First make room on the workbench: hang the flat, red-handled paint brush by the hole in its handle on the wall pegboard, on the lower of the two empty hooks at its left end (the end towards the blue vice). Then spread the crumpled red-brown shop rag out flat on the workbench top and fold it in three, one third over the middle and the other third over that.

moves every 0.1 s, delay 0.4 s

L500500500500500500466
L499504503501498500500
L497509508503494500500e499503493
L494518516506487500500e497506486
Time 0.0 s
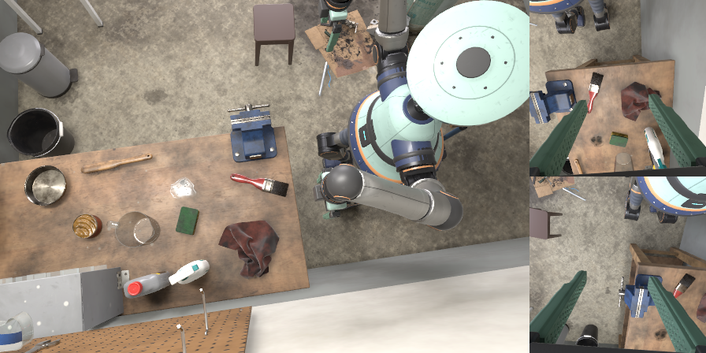C579 R547733403500600500516500401080e589707449 L541728284501600500516500401080e603701275

L490528524508480499500e495509480
L487533530510476500500e492512477
L484536532512474500500e491515476
L483536531512474500500e489516478
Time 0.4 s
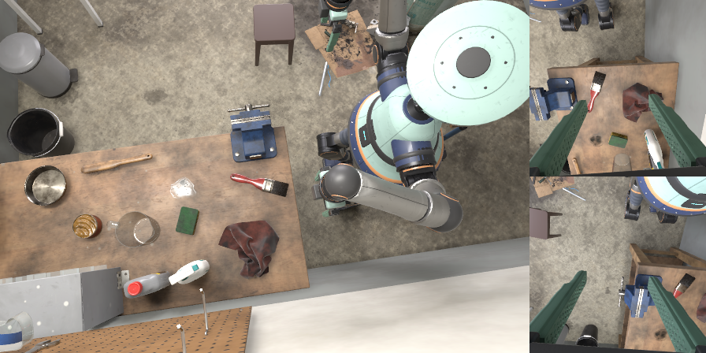C579 R547733403500600500516500401080e589707449 L539732288501600505526504404080e603703272

L482536531512473500500e487518478
L480535529512473500500e486520479
L479534526513473500500e485521480
L478533524513473500500e488517485
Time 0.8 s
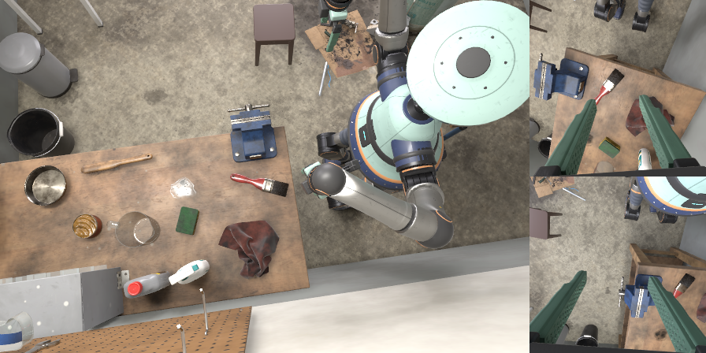C579 R547733403500600500516500401080e589707449 L533748301497598519559517421047e598708263

L477534522512472500500e491512491
L476533519512473500500e491512493
L476533517512473500500e491510495
L476533514512473500500e493505500
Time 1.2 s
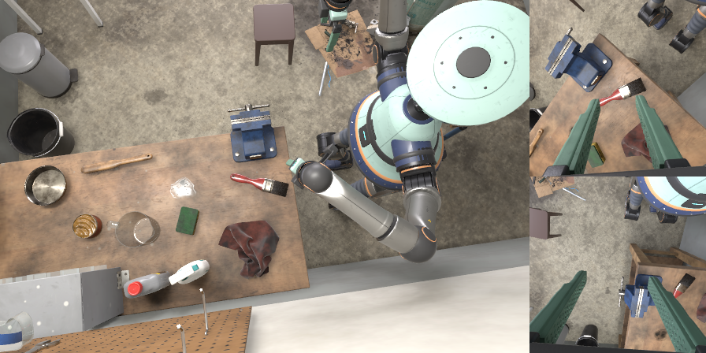C579 R547733402500600500516500401080e589707449 L524763313487593533585528456046e592716255

L476533511512473500500e492505501
L476533507512472500500e489511498
L476533504511472500500e487513497
L477534501511473500500e486512499
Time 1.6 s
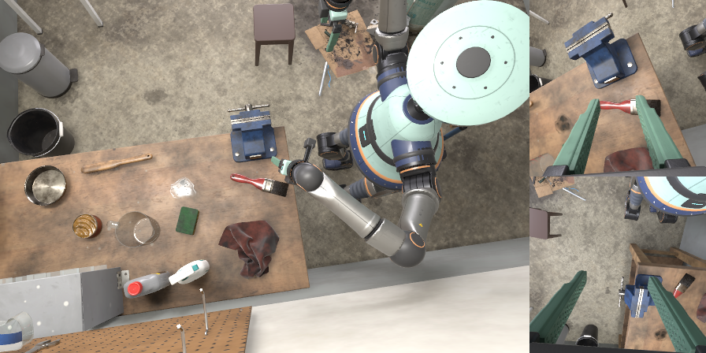C579 R547733402500600500516500401080e589707449 L515777321473587540595531498046e588720254

L479534500512473501500e487509503
L481533498511474500500e488506506
L484530495510476500500e488502511
L486528493510477500500e488503510
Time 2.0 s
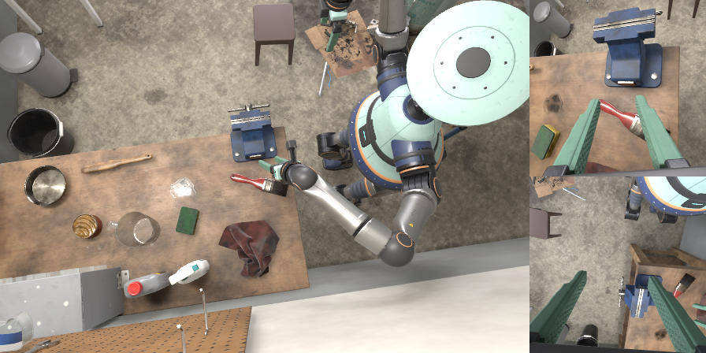C579 R547733402500600500516500401080e589707449 L505792323456581539587527541046e583725254

L489529492510477500500e485517500
L489530490510477500500e484535487
L488530488510476500500e484547482
L489531486510475500500e486546486
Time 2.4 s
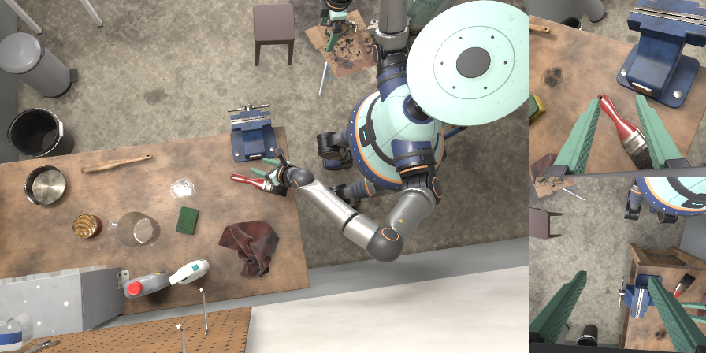C579 R547733403500600500516500401080e589707449 L498805321443575533566518573046e577727257

L493525488509480501500e491532493
L496517492506487501500e495519497
L498508495503493500500
hold
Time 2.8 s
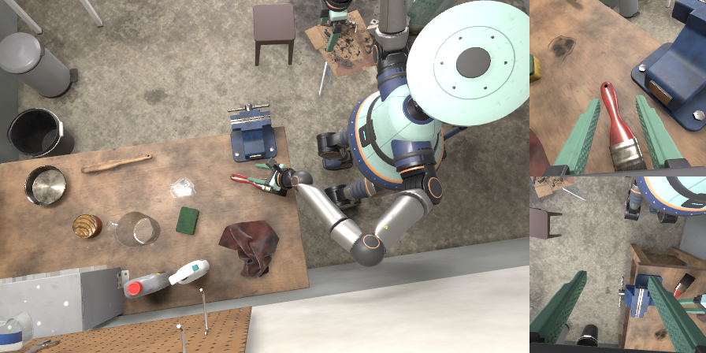C579 R547733402500600500516500401080e589707449 L493819317434572522536505593046e570744252

hold
hold
L499507501
L498514501500499500500
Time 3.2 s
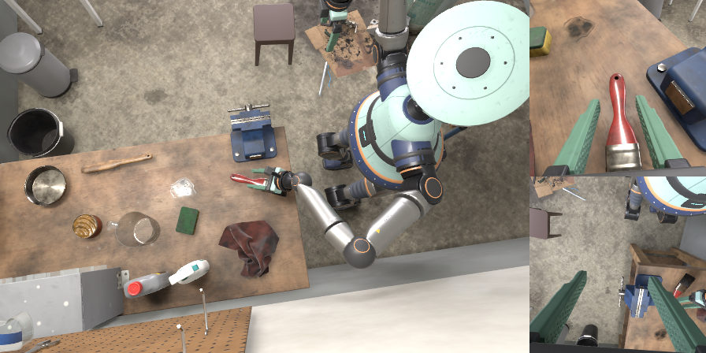C579 R547733403500600500516500401080e589707449 L492824314431571517524500597046e569750251

L497521501
L496525501500499500500
L497524501
L498519500e495512503
L500513500e497507502
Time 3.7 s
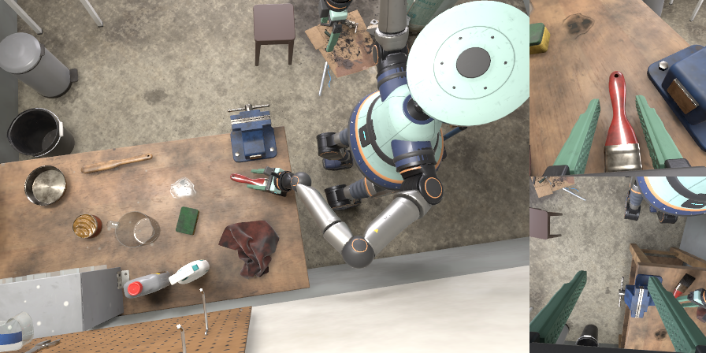C579 R547733403500600500516500401080e589707449 L492828315431571517523500597046e567754251

L500509500e499506500
Le499503501
L500505500500499500460
L500505500499499500460
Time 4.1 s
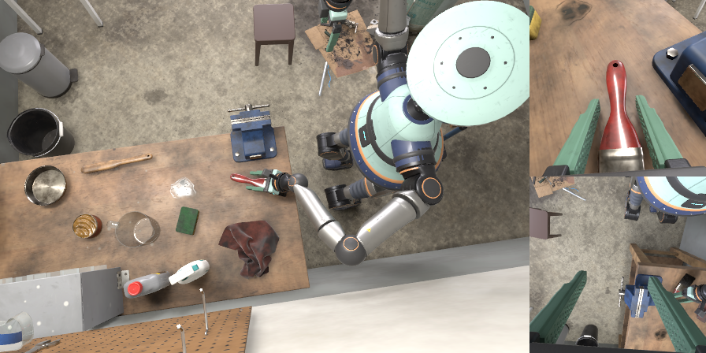C579 R547733403500600500516500401080e589707449 L491837315431571516523500597046e565760253

L500505499499500499460
L499505496499500499466
L499505495499499499500
hold
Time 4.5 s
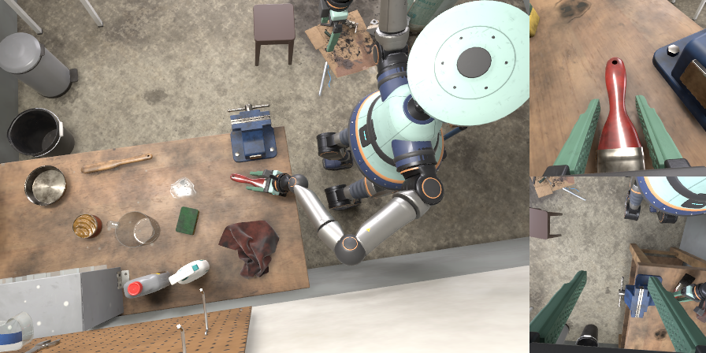C579 R548733403500600500516500401080e589707449 L491838316430570517523500597035e565761253

hold
hold
hold
hold
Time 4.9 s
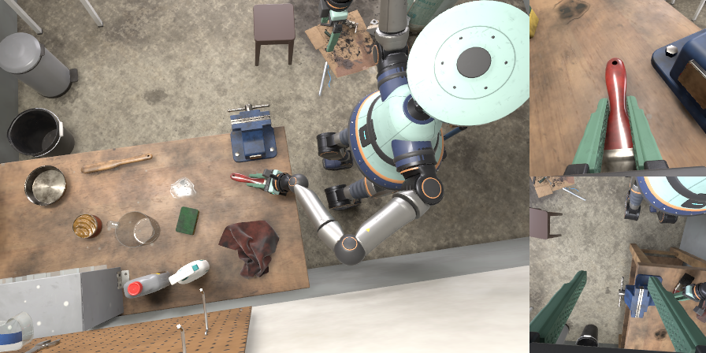C579 R548733403500600500516500401080e589707449 L491838316430570516523500597023e565761253

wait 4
R499498500 L500504498
R499493500e500493500 L500498498e499493501
R499485499e500484500 L500489498e499485501
R500479499e500479500 L500479500e500478500
R501474500e500477498 L500473500e501475499
R500475501e500478498 L500474500e501476499
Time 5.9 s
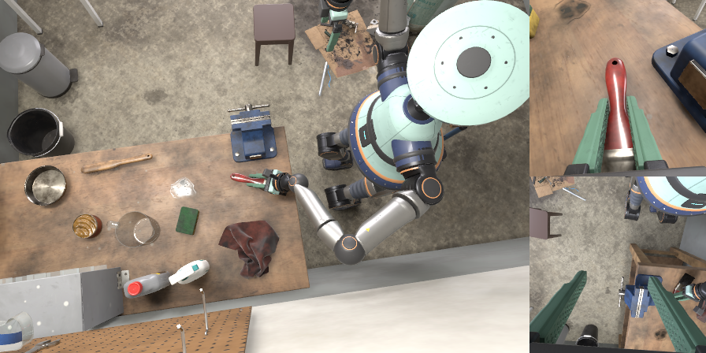C579 R548732403500600500516500401080e589706449 L491838315430570516523500597023e565760253

R500479500e500479500 L500477500e501478500
R500480500e500480500 L500480500e500479500
R500481500e500481501 L500481500e500481500
R500481500e500480500 L500480500e500480500
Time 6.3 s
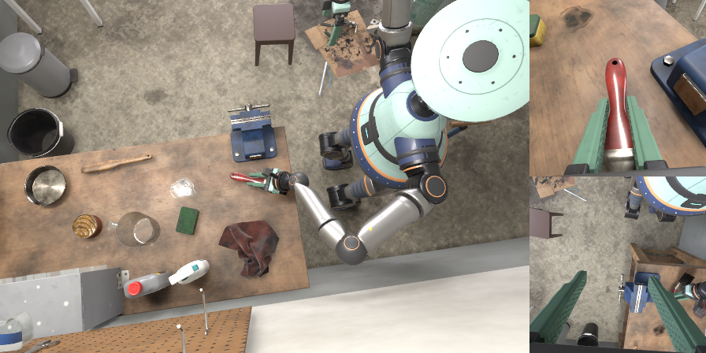C579 R547722403500600500516500401080e589697448 L491828315431571516523500597023e565749253

R500481500e500480501 L500481500e500480500
R500482500e500480502 L500483500e499481500
R500489500e500484503 L500489500e499486501
hold
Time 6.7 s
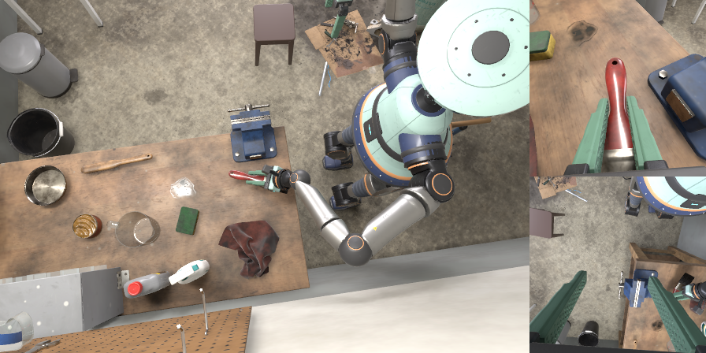C579 R547713403500600500516500401080e589688448 L491820315431571516523500597023e565741253

hold
hold
hold
hold
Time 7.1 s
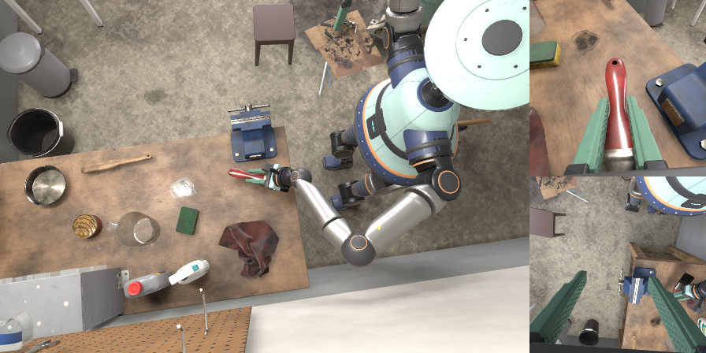C579 R547707402500600500516500401080e589681449 L491813315431571516522500597023e565735253

L500490499499499500500
L500479497499498500500
L499463494498496500500
L499450491496493501500e508465502
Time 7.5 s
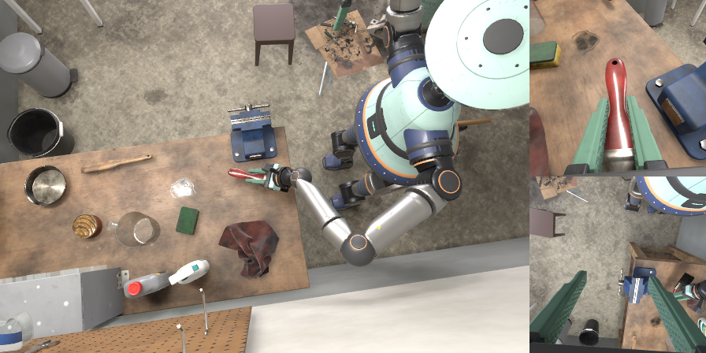C579 R547707403500600500516500401080e589682449 L491813315431571516522500597023e565735253

L499442489494492501500e509459506
L499441488494491501500e511461507
L497439485494490501500e513464507
L497439483494490501500e513467508
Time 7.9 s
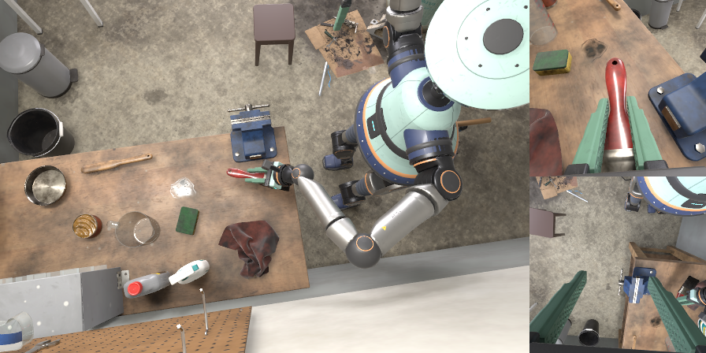C579 R547707402500600500516500401080e589682449 L490798312429570509516504599023e567725253

L497440482494490501500e513471508
L497440481493490502500e513474509
L496440479493490502500e513476509
L496441477494490502500e511478510
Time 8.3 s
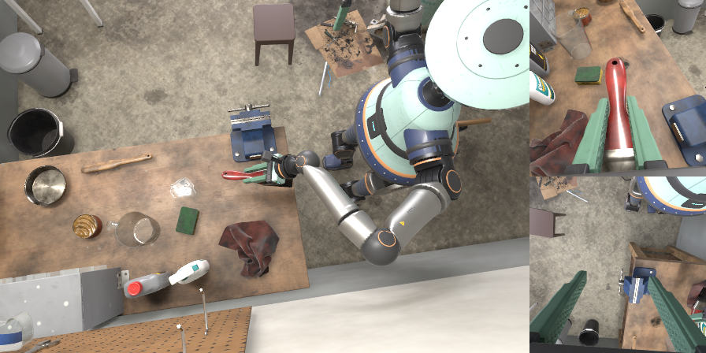C579 R547707403500600500516500401080e589682449 L489772306428569492502513599023e573709255

L496442475494490501500
L496442473494490501500
L496443472493490502500
L496444469493490502500
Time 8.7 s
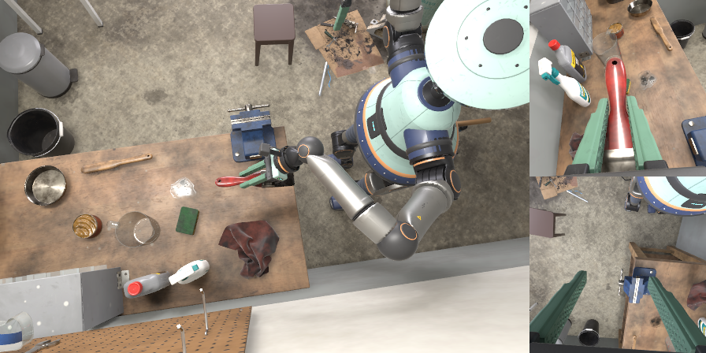C579 R547707403500600500516500401080e589681449 L487743295429565473485524596023e578699259

L496446466494490502500
L496448465494490502500
L496449462493490502500
L497452460493490502500
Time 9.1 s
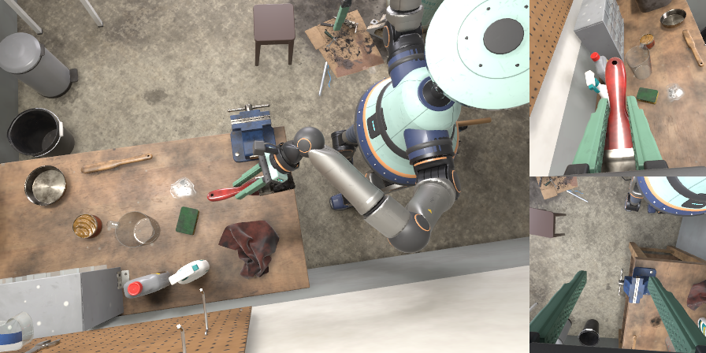C579 R547707403500600500516500401080e589681449 L485721284433561459473531591023e581692264

L498458459494492502500
L498464459496494502500
L499472462498496501500
L499480468
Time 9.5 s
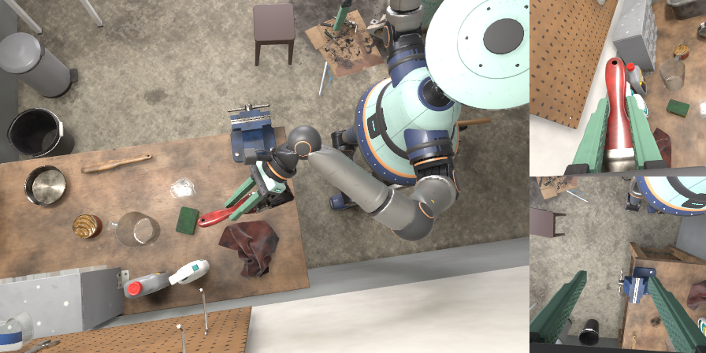C579 R547707403500600500516500401080e589681449 L484699268438555444459538583023e580689270

L499486477
L500491485
L500495494
L500498498
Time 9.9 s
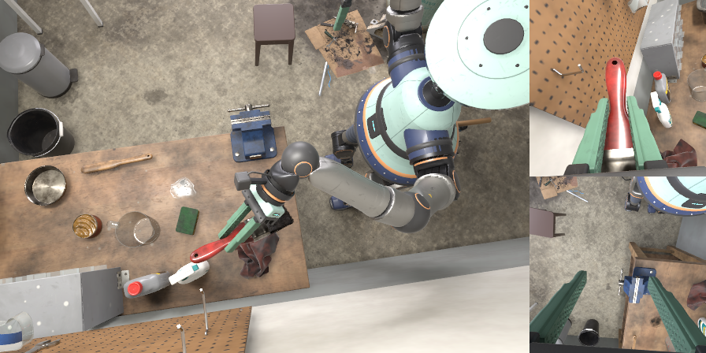C579 R547707403500600500516500401080e589681449 L483686252441553438454541579023e579689273

hold
hold
L502499498
L503498495
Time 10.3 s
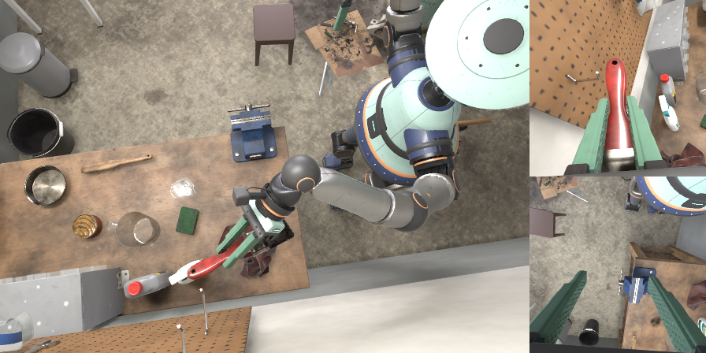C579 R547707403500600500516500401080e589681449 L483684248441552438454541579023e578690273

L505496491
L506495489
L506496488
L505497490
L503499493
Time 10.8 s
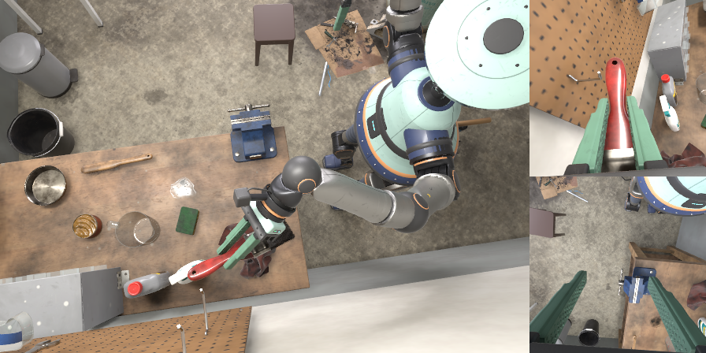C579 R547707403500600500516500401080e589681449 L484683246441552438454541579023e579689272

L502502496
L501504498
L500505498
L500505497
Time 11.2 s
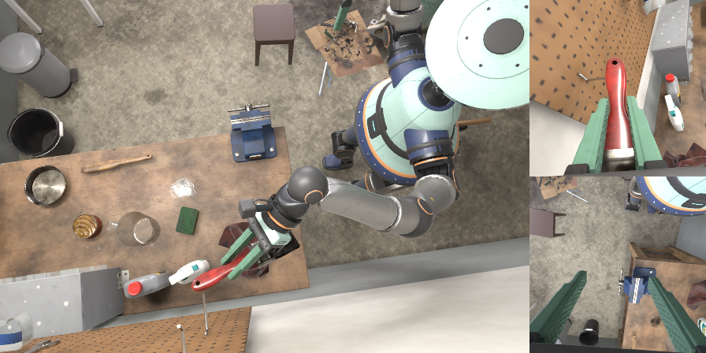C579 R547707403500600500516500401080e589681449 L486682241441552438454541579023e581689270

L501506497e505499496
L501507497
L501506497
L500505497
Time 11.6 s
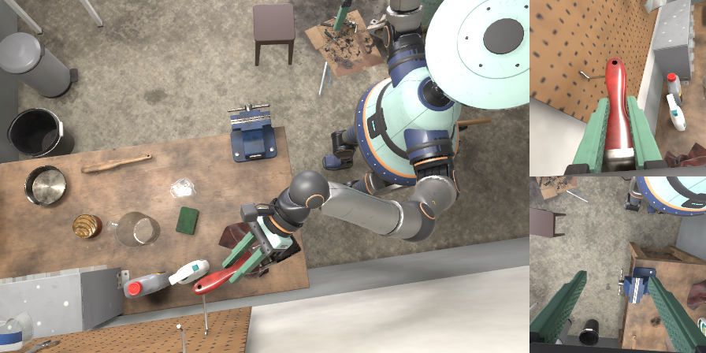C579 R547707403500600500516500401080e589681449 L486683240441552438454541579023e582690267

L500503498
L500502500
hold
hold
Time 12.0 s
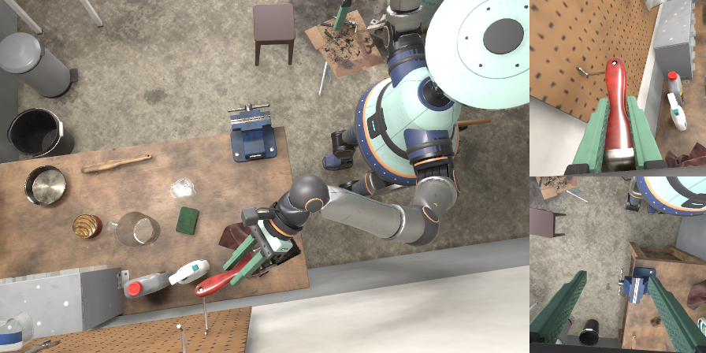C579 R547707403500600500516500401080e589682449 L487686239441552438454541579023e584690265

hold
L500501500498499501500
L499502500495497501500
L499504500492495501500
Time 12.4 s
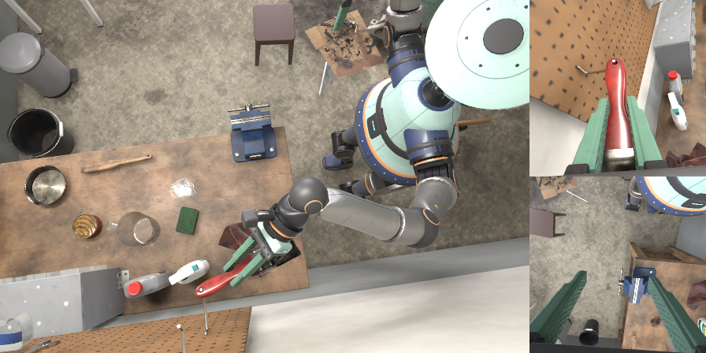C579 R547707403500600500516500401080e589682449 L486687239441552438454541579023e584690265

L498505501489494502500
L498505502487493503500
L498505501486492503500e493505501
L498506500486492504500e491507501
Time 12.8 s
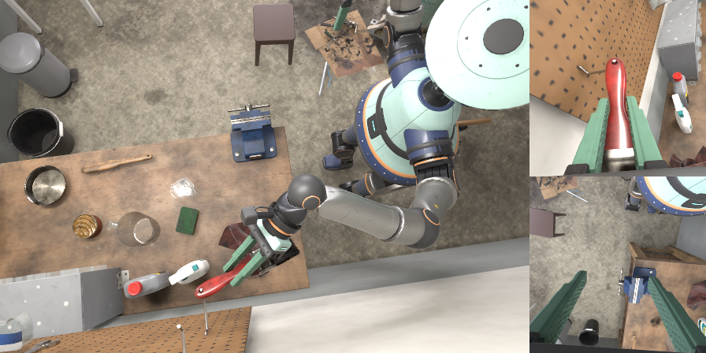C579 R547707403500600500516500401080e589682449 L486688238443547432450545574023e584690265

L497507499486493504500e491507501
L497506499485493504500e490509500
L498506498486493505500
L498507497486493506500
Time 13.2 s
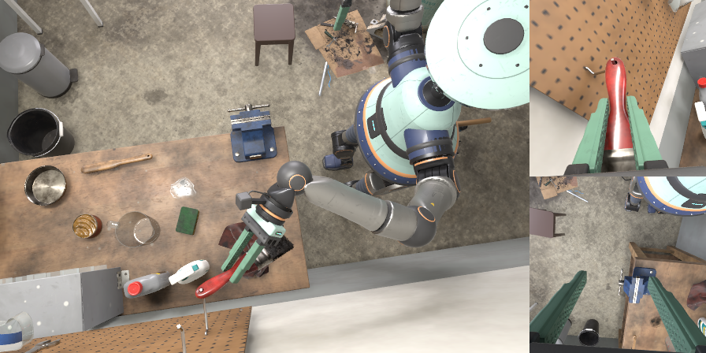C579 R547707403500600500516500401080e589682449 L485691239450526417439557555023e581691266

L497506497486494506500
L497506497487494507500
L496506497488494508500
L496506497488494509500
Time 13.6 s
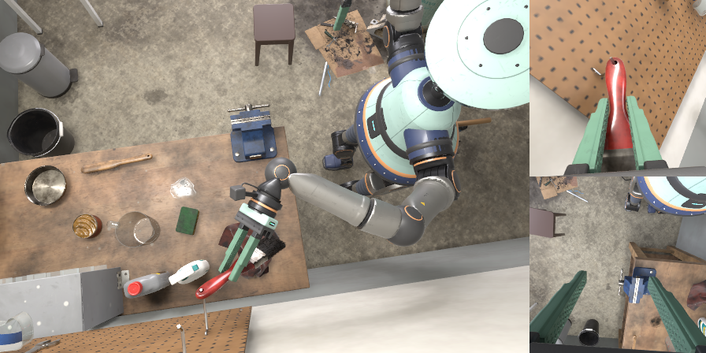C579 R547707403500600500516500401080e589681449 L484693238457506410431562537023e577695267

L495506497489494510500
L495505497489495510500
L495505496489495510500
L495505495489496511500
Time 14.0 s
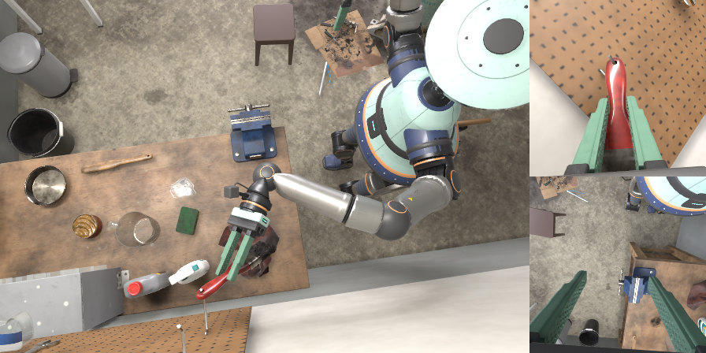C579 R547707403500600500516500401080e589681449 L482696237466483407421558518023e570699270

L495505495489496511500
L495505495490496510500
L496504495491497509500
L497504494494498508500
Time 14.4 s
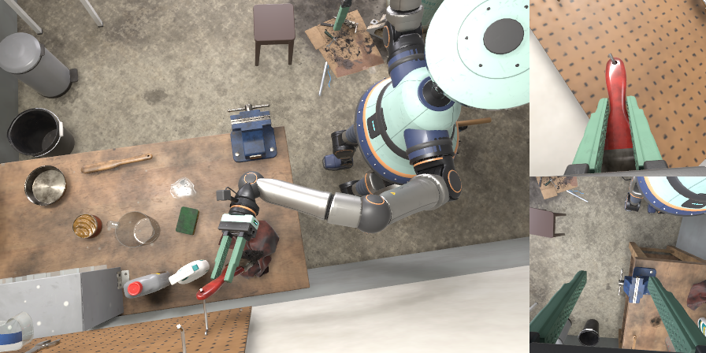C579 R547707403500600500516500401080e589681449 L480699235477463410411546503023e563708274

L497503493497499507500
L497502493498499506500
L499502493499499505500
L499502496
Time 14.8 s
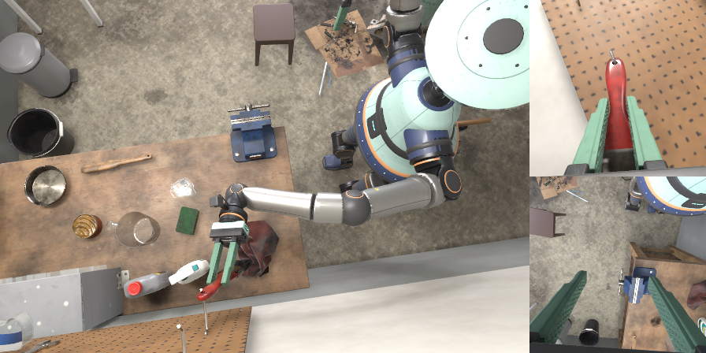C579 R547707403500600500516500401080e589681449 L478700233488449415406533494023e556719278

L500502497500499502500
L500502498
hold
hold
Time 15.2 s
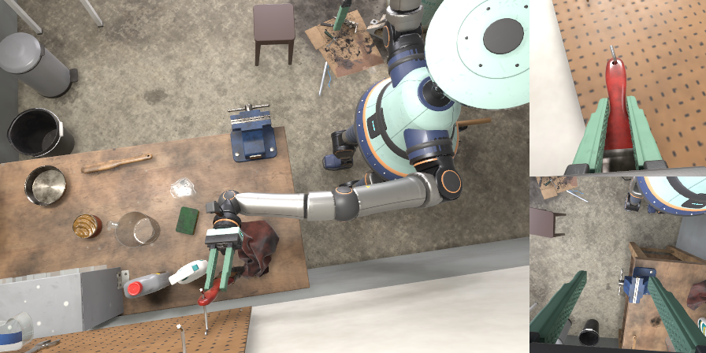C579 R547707403500600500516500401080e589681449 L477701230493447416404526492023e553726281

hold
R501507503498503499460 L500502500501500500537
R503517507496508499460
R505530513494514498460
R507541517492519497463
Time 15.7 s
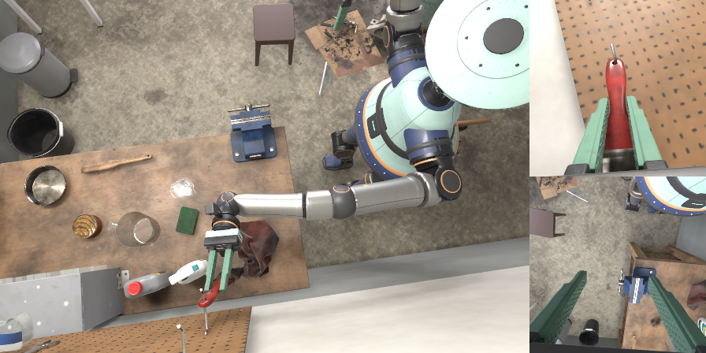C579 R547707403500600500516500401080e589681449 L477701230494446416403524491023e552728282

R506548518490522497500
R505552517489523497500 L500501502
R502553514489524496500 L499504507
R500553512490524496500 L499507513
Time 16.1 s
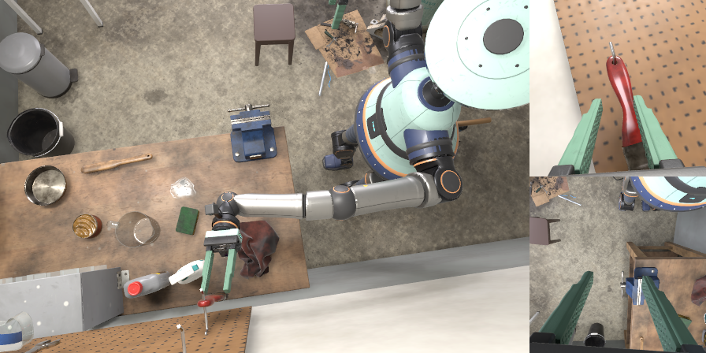C579 R549719408502600491496491400050e592689461 L478701230494447416403525491054e552728282

R497551509490522497500 L499510519501500500500
R495547507491520497500 L499512522502500500500
R494542504492518497500 L498514522504501499500
R493537500493516497500 L497518519508502499500
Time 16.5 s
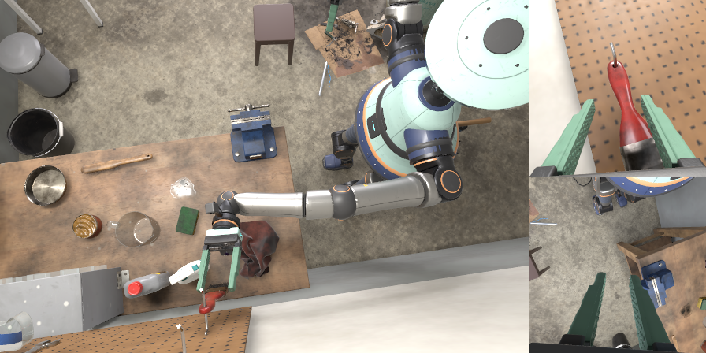C579 R550740414502597476465478409031e595711478 L477702232494447416403524491060e552728283

R492535499494514497500e481577492 L497518517511502500500
R490537498494515497500e498561490 L496522518514502499500
R485543494493518497500e513546492 L495531519521504498500
R479545487492520497500e520530496 L493540520526505498500
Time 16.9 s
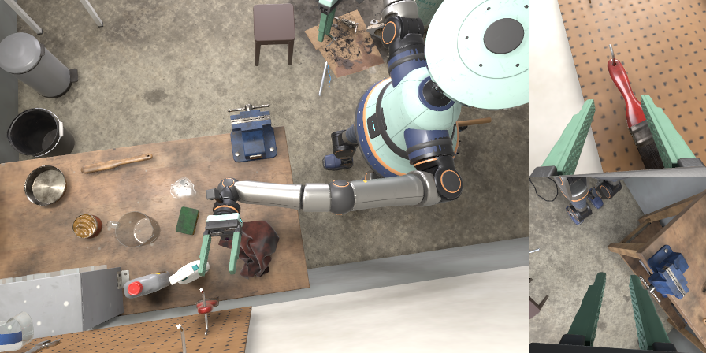C579 R548760416497593463440469427031e587747483 L477708241493451413404526493060e552728287

R475540479492520498500e513514498 L493545518527505498500
R472528473492518498500 L493545515526505498471
R473514470493514499500e490479505 L494539511523504498500
R475505471494513499500e481482501 L495534508520503498500
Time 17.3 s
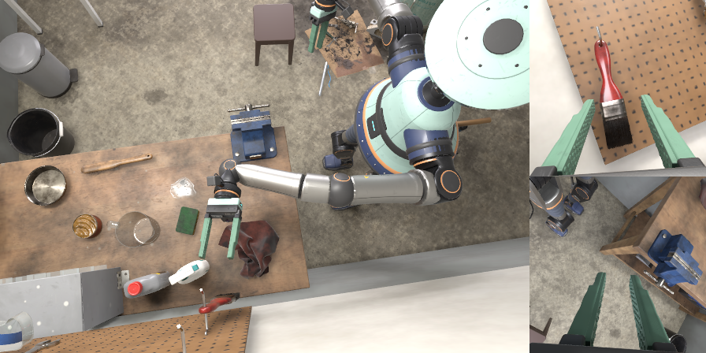C579 R542777414491589455422465448031e590768480 L475720249487476404404528506060e551727291

R475499471495512499500e471502491 L495534507519503498500
R474493469494512499500e464518481 L495536506519504498500
R473489468494512499500e462520476 L495536506520504499500
R472484465494512499500 L495539506522504499500
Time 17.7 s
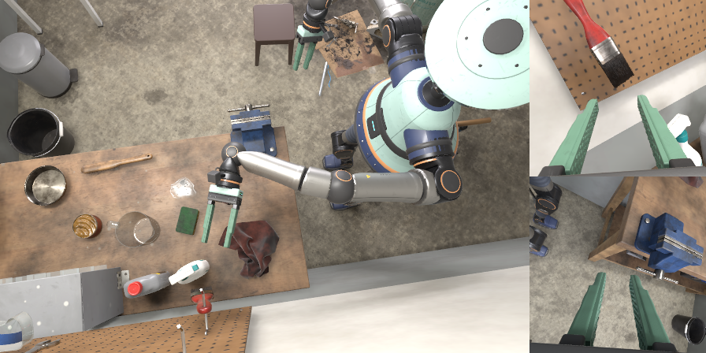C579 R531788403482584449411464473031e587764480 L472738255481512403406526521042e551727292

R469478462494513498500 L495545506525505498500
R468474460495512498500 L495549505527505498500
R468471459496510499500 L496549504528505498500
R471470460497508500500 L497548502525505498500
